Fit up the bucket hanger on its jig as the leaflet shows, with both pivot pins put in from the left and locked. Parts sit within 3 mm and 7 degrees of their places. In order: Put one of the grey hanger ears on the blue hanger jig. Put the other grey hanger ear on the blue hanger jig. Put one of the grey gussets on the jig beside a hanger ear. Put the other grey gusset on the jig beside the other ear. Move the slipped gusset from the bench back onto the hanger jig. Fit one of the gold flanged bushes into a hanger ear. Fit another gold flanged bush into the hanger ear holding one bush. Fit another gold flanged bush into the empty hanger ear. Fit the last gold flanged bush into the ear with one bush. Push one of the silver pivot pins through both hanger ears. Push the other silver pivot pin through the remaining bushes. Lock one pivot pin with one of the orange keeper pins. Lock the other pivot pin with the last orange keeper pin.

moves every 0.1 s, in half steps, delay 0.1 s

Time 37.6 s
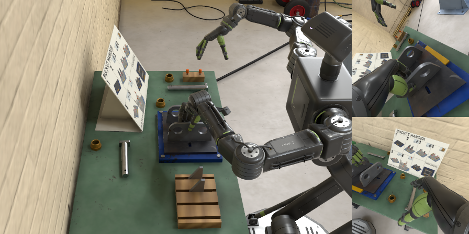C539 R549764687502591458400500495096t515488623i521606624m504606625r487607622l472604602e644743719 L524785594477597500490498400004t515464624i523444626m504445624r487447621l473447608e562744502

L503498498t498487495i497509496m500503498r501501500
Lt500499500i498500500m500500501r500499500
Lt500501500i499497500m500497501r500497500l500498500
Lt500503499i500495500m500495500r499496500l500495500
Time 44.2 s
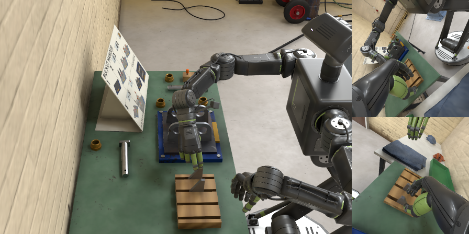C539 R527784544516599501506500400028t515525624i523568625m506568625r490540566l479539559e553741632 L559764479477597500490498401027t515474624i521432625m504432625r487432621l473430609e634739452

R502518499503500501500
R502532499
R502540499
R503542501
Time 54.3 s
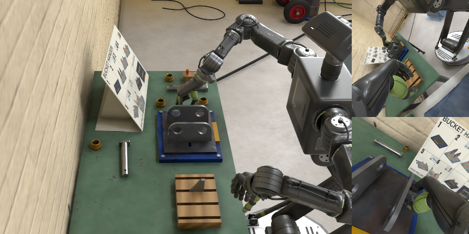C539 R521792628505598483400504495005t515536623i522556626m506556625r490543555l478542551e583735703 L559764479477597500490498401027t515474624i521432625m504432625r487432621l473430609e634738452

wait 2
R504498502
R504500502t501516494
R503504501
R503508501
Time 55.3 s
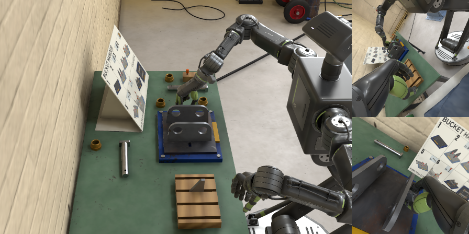C539 R521792628505598483400504495005t515536623i522556626m506556625r490543555l478542551e583735703 L559764479477597500490498401027t515474624i521432625m504432625r487432621l473430609e634738452

R504498502
R504498502
hold
hold
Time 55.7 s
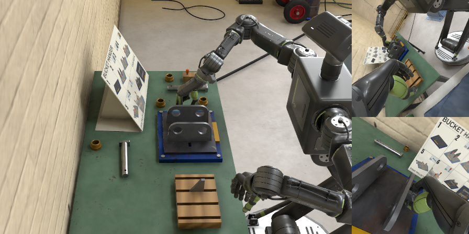C539 R521792628505598483400504495005t515536623i522556625m506556625r490543555l478542551e583735703 L559764479477597500490498401027t515474624i521432625m504432625r487432621l473430609e634738452

R501496502
R503490501
R503488501
R501486502500500500500
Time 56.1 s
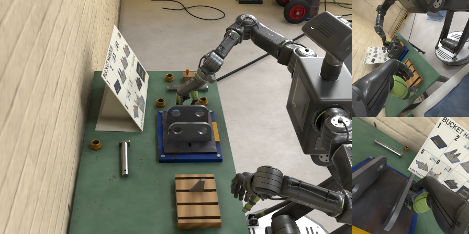C539 R521791628505598483400504495005t515536623i522556625m506556625r490543555l478542551e583735703 L559764479477597500490498401027t515474624i521432625m504432625r487432621l473430609e634738452

hold
hold
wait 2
R503496501
hold
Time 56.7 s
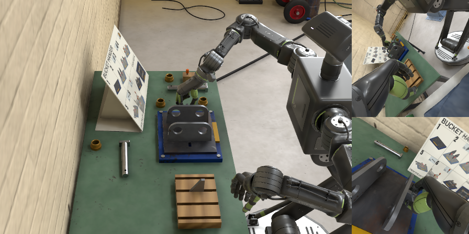C539 R521790628505598483400504495005t515536623i522556625m506556625r490543555l478542551e583734703 L559764479477597500490498401027t515474624i521432625m504432625r487432621l473430609e634738452

hold
R503498501
R504500502
R504504502
R504508502
R503508501
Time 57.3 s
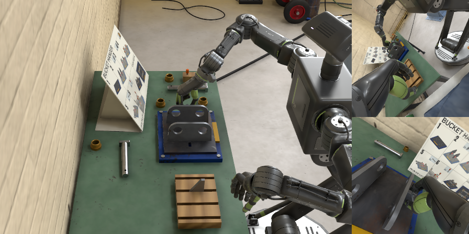C539 R522791628505598483400504495005t515536623i522556626m506556625r490543555l478542551e583735703 L559764479477597500490498401027t515474624i521432625m504432625r487432621l473430609e634738452

R501508502
R501510502
R501496502
R504496502
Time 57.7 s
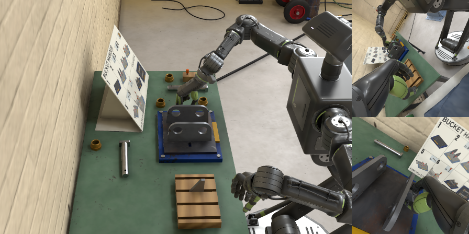C539 R521792628504598483400504495005t515536623i522556626m506556625r490543555l478542551e583735703 L559764479477597500490498401027t515474624i521432625m504432625r487432621l473430609e634738452

hold
hold
Rt500515495i499489496
hold
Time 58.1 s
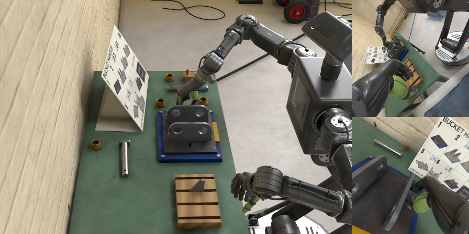C539 R522792628505598483400504495005t515536623i522556626m506556625r490543555l478542551e583735703 L559764479477597500490498401027t515474624i521432625m504432625r487432621l473430609e634738452

hold
R503500501
R503502501t501517494i498491496
R503506501
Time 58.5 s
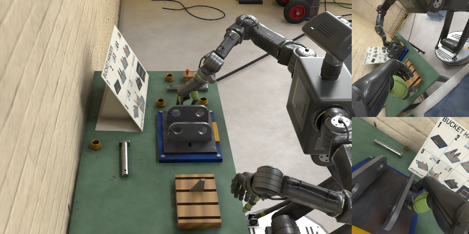C539 R522792628505598483400504495005t514535624i523555625m506556625r490543555l478542551e583735703 L559764479477597500490498401027t515474624i521432625m504432625r487432621l473430609e634738452

R503510501502500499500
R503512501
R501496502500500500500
R502496503
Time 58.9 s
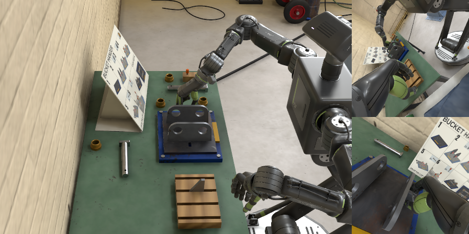C539 R522792628505599484400504495005t514535624i523555625m506555625r490543555l478542551e583735703 L559764479477597500490498401027t515474624i521432625m504432625r487432621l473430609e634738452

hold
hold
hold
hold
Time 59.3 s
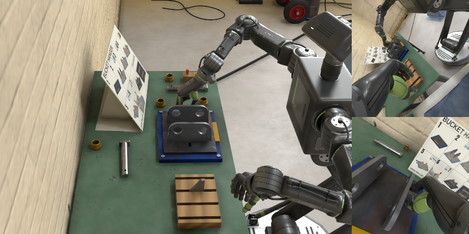C539 R522792628505599484400504495005t514535624i523555625m506555625r490543555l478542551e583735703 L559764479477597500490498401027t515474624i521432625m504432625r487432621l473430609e634738452

R503496501
R503492501
R503488501499500498500
R501486502
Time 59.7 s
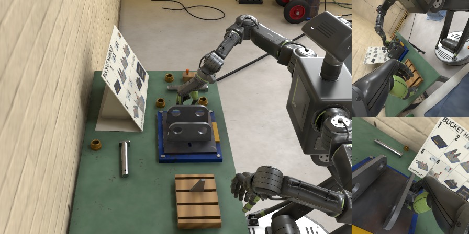C539 R522791628505598483400504495005t514535624i523555625m506555625r490543555l478542551e583735703 L559764479477597500490498401027t515474624i521432625m504432625r487432621l473430609e634738452

R501486502
R503490501
hold
R501496502
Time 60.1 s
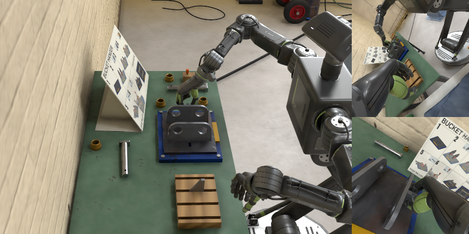C539 R522790628506598483400505495005t514535624i523555625m506555625r490543555l478542551e583735703 L559764479477597500490498401027t515474624i521432625m504432625r487432621l473430609e634738452

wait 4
R501500502
R499504503t503517494
R499506503
R501508502
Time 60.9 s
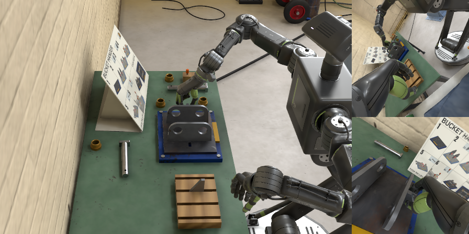C539 R521790628506598483400505495005t514535624i523555625m506555625r490543555l478542551e583735703 L559764479477597500490498401027t515474624i521432625m504432625r487432621l473430609e634738452

R503508501
R504508502
R504508502
R504510502
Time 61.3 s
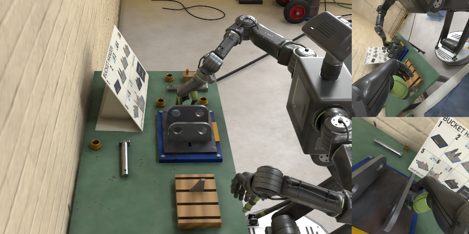C539 R521792628505598483400504495005t515535624i523555625m506555625r490543555l478542551e583736703 L559764479477597500490498401027t515474624i521432625m504432625r487432621l473430609e634738452

R502496503
hold
R501498502
hold
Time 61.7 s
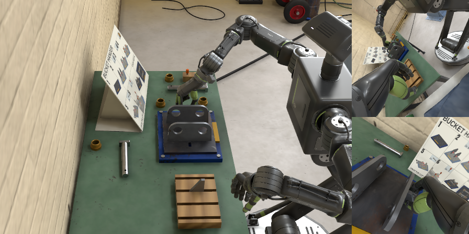C539 R521792628506598483400505495005t515535624i523555625m506555625r490543555l478542551e583736703 L559764479477597500490498401027t515474624i521432625m504432625r487432621l473430609e634738452

hold
hold
hold
R501502502
